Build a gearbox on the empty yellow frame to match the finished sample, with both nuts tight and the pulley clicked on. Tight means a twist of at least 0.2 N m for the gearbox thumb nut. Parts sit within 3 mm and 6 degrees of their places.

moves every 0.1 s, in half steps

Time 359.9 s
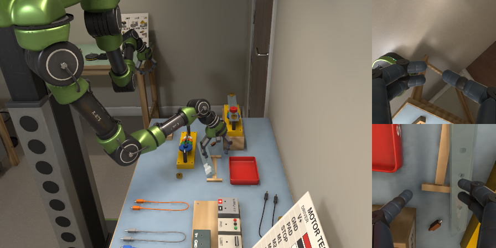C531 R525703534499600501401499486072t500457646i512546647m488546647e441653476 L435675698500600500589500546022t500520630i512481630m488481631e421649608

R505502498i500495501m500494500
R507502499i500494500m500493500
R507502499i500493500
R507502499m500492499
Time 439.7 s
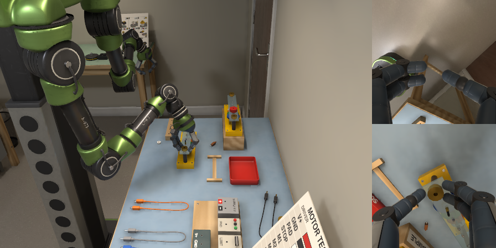C531 R493685520497600503410497544026t500478645i512521647m488521647e424659465 L435675698500600500589500546022t500520630i512481630m488481631e421649608

R498500499501472498500
R499500497501454498500
R499498497503446499500
R499498497503444499500
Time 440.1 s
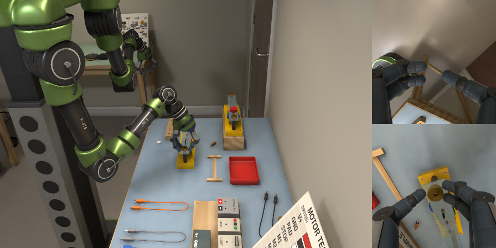C531 R493685520497600502403497523026t500478645i512521647m488521647e422659463 L435675698500600500589500546022t500520630i512481630m488481631e421649608

R498498499503442499500
R498498499503452499500
R500498500
R499500497501488498500
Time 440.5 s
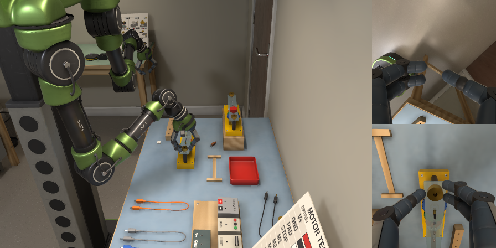C531 R493685520497600502400497494026t500478645i512521647m488521647e420660460 L435675698500600500589500546022t500520630i512481630m488481631e421649608

hold
hold
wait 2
R500498500
hold
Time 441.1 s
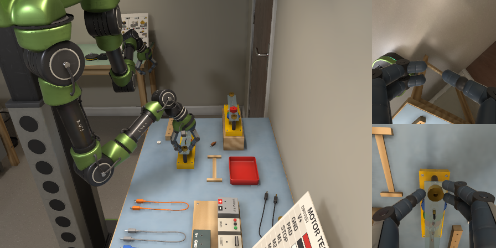C531 R493685520497600502400497493026t500478645i512521647m488521647e420660460 L435675698500600500589500546022t500520630i512481630m488481631e421649608

hold
hold
Rt500504500i500495500m500496500
Rt500505500i500494500m500495500
Rt500505500m500495500
